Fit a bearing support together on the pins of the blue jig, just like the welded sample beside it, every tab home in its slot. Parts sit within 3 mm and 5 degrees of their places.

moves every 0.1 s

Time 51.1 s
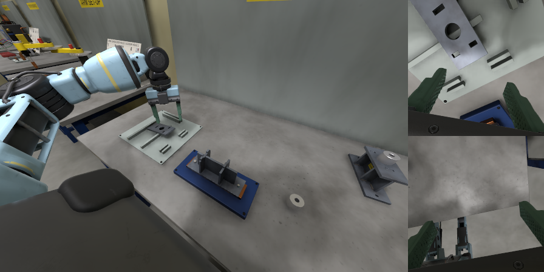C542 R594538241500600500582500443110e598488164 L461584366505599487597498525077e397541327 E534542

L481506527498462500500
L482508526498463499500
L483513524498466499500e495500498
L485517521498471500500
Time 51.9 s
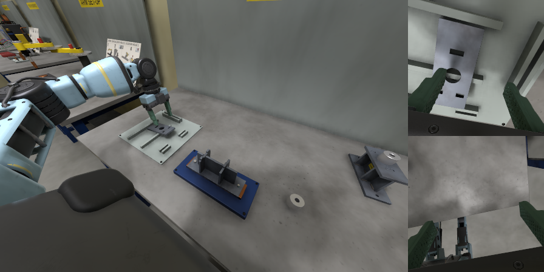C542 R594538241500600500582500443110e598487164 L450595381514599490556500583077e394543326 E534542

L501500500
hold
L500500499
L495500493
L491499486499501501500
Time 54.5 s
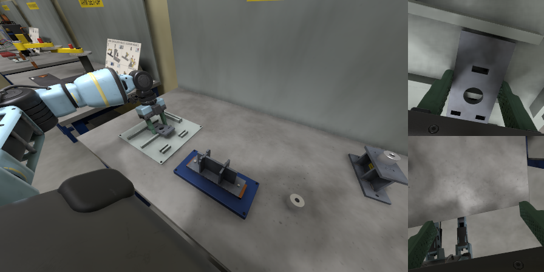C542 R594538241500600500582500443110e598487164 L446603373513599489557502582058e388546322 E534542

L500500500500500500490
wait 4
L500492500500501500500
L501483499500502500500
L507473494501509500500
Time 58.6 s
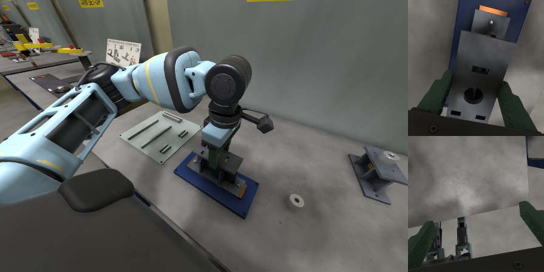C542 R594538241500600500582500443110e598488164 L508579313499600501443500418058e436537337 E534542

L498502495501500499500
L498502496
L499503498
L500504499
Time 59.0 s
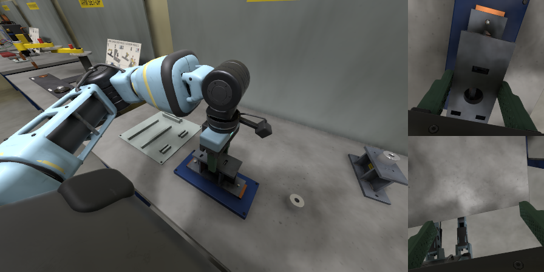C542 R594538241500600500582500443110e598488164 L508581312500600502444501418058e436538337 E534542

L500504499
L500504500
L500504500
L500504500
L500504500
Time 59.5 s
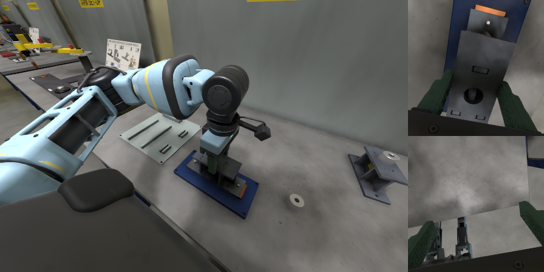C542 R594538241500600500582500443110e598488164 L508583312500600501443501418058e436539337 E534542

hold
L500499500
hold
hold
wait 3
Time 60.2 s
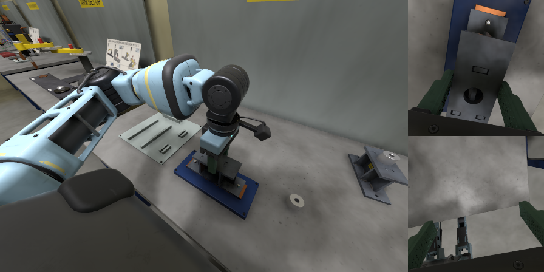C542 R594538241500600500582500443110e598488164 L508583312500600501443501418058e436539337 E534542

L500500500500500500518
hold
hold
hold
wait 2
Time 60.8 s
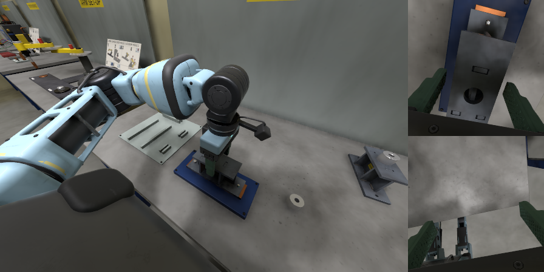C542 R594538241500600500582500443110e598488164 L508583312500600501443501418076e436539337 E534542

L500492499
L502484499500500500496
L511479496
L522480491500500500492
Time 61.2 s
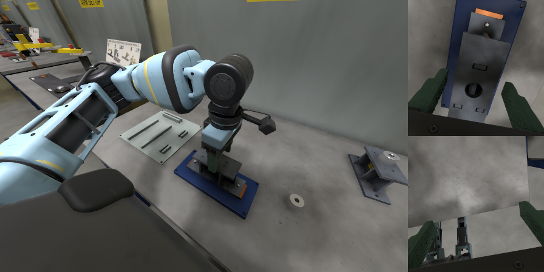C542 R594538241500600500582500443110e598488164 L510577311501600501444501417072e439537337 E534542

L534491487
L543504484500500500492
L547513482e548501491
L547514482e547501488
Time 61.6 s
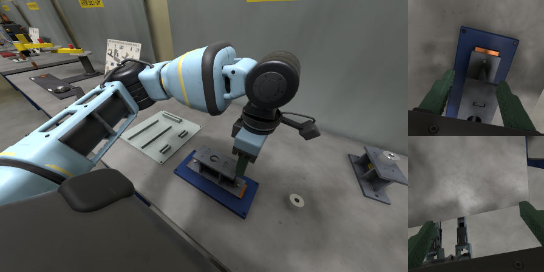C542 R594538241500600500582500443110e598488164 L527577304500600501443501418056e457535334 E534542

L547514483e547503485
L547514482e544503483
L547514482
L546514483
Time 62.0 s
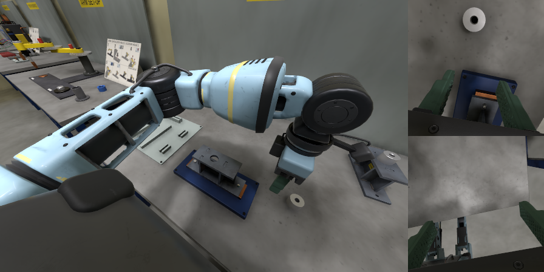C542 R594538241500600500582500443110e598487164 L547583296500600501443501418056e477536327 E534542

L539519486
L530522489
L518521494
L507517498
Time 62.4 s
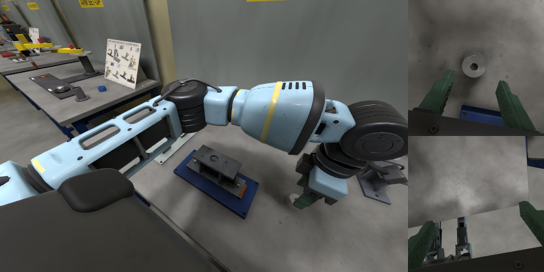C542 R594538241500600500582500443110e598487164 L560591291500600501443501418056e488541320 E534542

L502510500
hold
hold
hold
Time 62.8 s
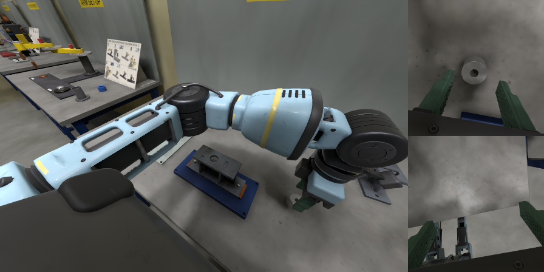C542 R594538241500600500582500443110e598488164 L560594291500600501443501418056e489542319 E534542

L501506501
L503512500
L504517500
L503518500e503506498
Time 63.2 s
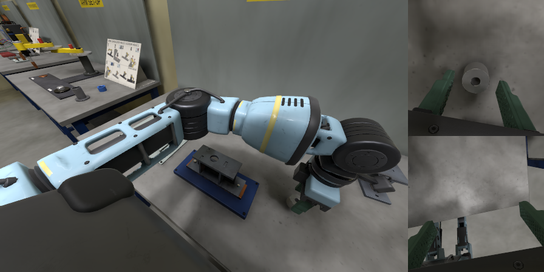C542 R594538241500600500582500443110e598488164 L561599291500600501443501418056e489545319 E534542

L501517500
L500513500500499500500
L500508500
L500503500500500500500
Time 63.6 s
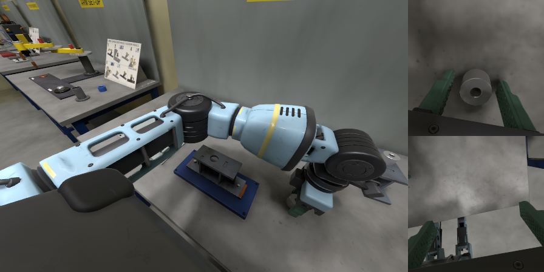C542 R594538241500600500582500443110e598488164 L562604291500600501444501417056e489547319 E534542

hold
hold
L500500500500500500460
L500500500500500500460
L500499500500500500460
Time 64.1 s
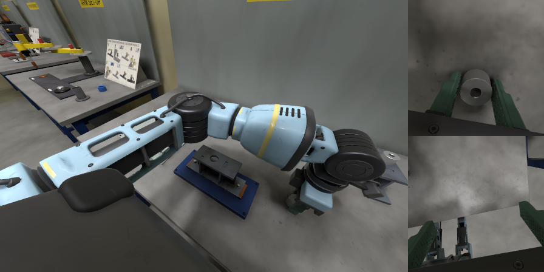C542 R594538241500600500582500443110e598488164 L562604291500600501444501417035e489547319 E534542

L500499500500500500460
hold
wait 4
L500492500
L498483500
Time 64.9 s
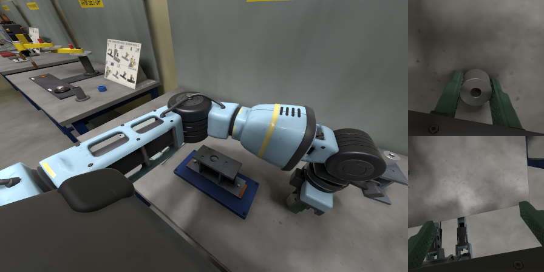C542 R594538241500600500582500443110e598488164 L562603291500600501444501417034e489547319 E534542

L493473502
L486467505
L475467510
L464470514e470483519
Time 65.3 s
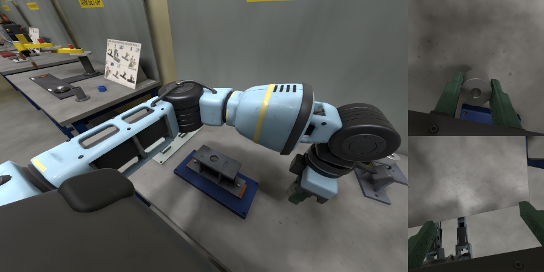C542 R594538241500600500582500443110e598488164 L555590294500600501444501417034e484541323 E534542

L458473516e462484521
L456475517e461488519
L456476517e459489517
L455477517
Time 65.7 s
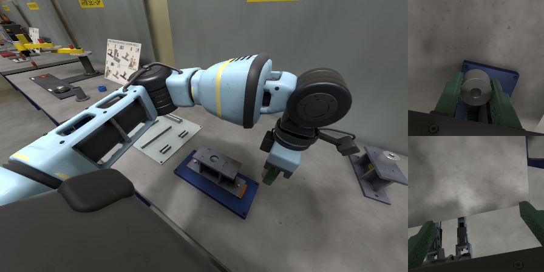C542 R594538241500600500582500443110e598488164 L540581300501600501444501417034e467535331 E534542

L455476517
L456476517
L456476517e453484506
L457477516e451478502
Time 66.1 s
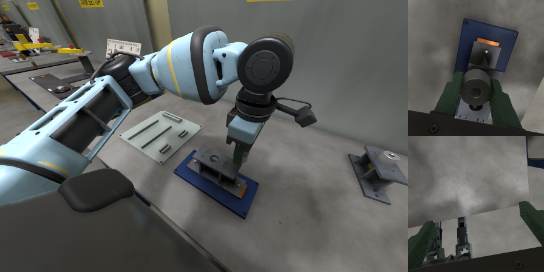C542 R594538241500600500582500443110e598488164 L518569308501600501444502417034e448531335 E534542

L462485514e459487500
L470495512
L482508508499500500500
L492519503
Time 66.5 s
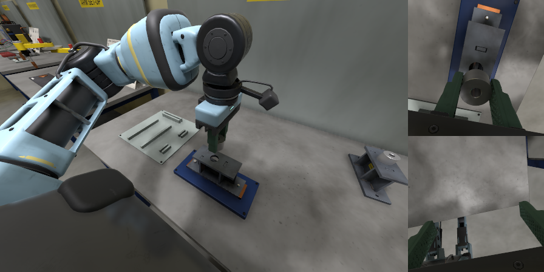C542 R594538241500600500582500443110e598488164 L505567313501600501444501417034e433529336 E534542

L498522501
L500517500
L500509500
L500503500
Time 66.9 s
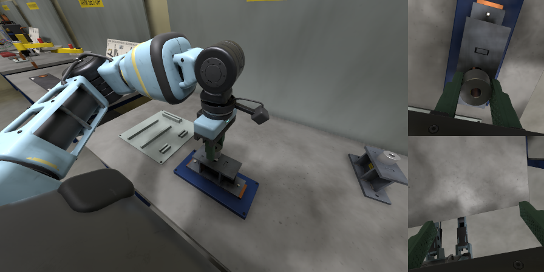C542 R594538241500600500582500443110e598488164 L505574314500600501444501417034e432533336 E534542

hold
hold
hold
L500501500
L500503500
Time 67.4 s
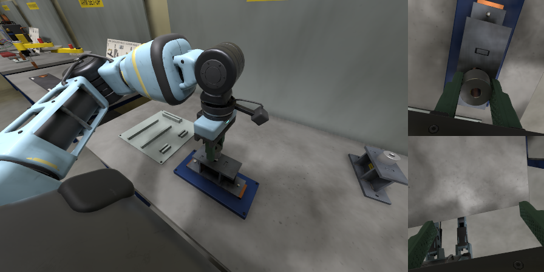C542 R594538241500600500582500443110e598488164 L505575314500600501444501417034e432533336 E534542

L500505500
L500505500
L500505500
L499505500
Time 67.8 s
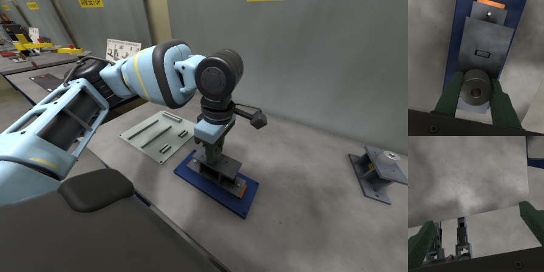C542 R594538241500600500582500443110e598488164 L505577314500600501444501417034e432534337 E534542

L499505500
L500504500
L500504500
L500504500
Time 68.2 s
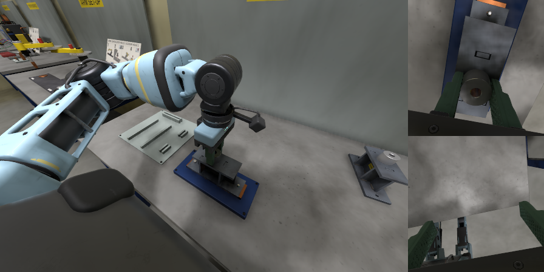C542 R594538241500600500582500443110e598488164 L505579314501600501444501417034e432535337 E534542

L500503500
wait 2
L500502500500500500520
L500500500
hold
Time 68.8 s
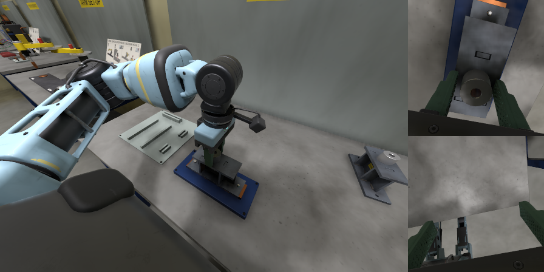C542 R594538241500600500582500443110e598488164 L505579314500600501444501417054e432536337 E534542

hold
hold
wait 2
L500492500
L499483500e500488498
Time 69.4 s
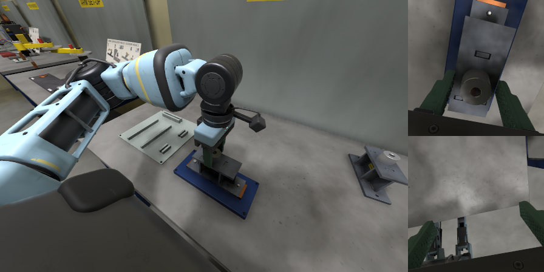C542 R594538241500600500582500443110e598488164 L505578314500600501444501417054e432535337 E534542

L498473501
L494468502
L482469506
L470474511
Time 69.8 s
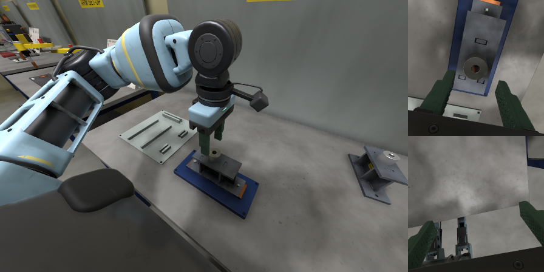C542 R594538241500600500582500443110e598488164 L501566315500600501444501417054e429529336 E534542

L460481515
L455487516e454500490
L457490516
L463491514
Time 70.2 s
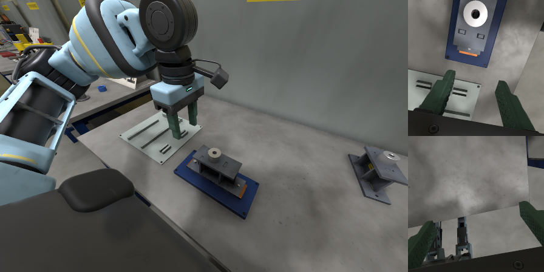C542 R594538241500600500582500443110e598488164 L483559322501600501444501417054e411529332 E534542

L472493510500500500500
L482496507
L491498503
hold
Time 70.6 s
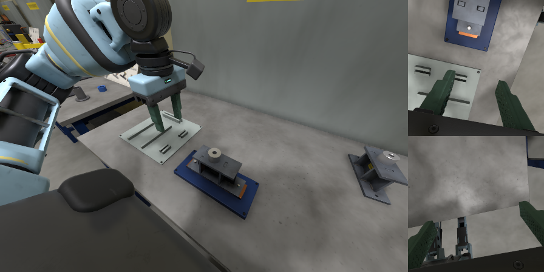C542 R594538241500600500582500443110e598488164 L474557325501600501444501417054e403531329 E534542

hold
hold
hold
hold
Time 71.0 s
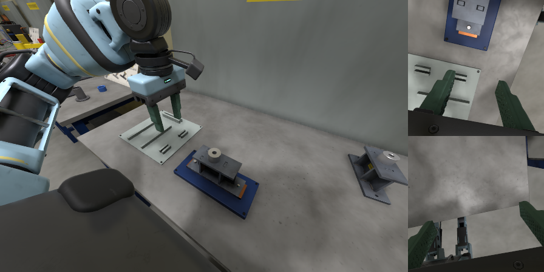C542 R594538241500600500582500443110e598488164 L474557325500600501444501417054e403531329 E534542

hold
hold
hold
hold
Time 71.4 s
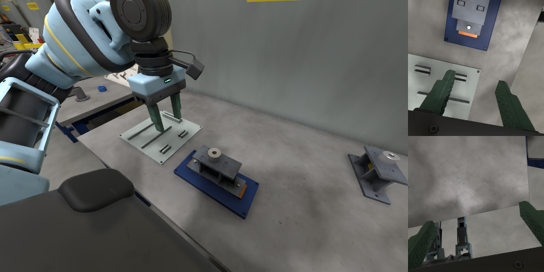C542 R594538241500600500582500443110e598488164 L474557325500600501444501417054e403531329 E534542

done
